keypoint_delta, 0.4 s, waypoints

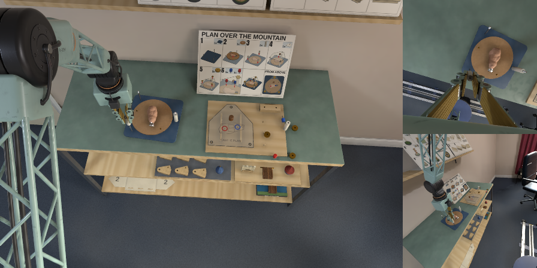R -300 1072 625, 1 100 1, 99 -1 12, 16. Base. Camera 2021, 1 89 46, 100 -1 0

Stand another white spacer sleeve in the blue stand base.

R498533500508500501494500499 B500500500
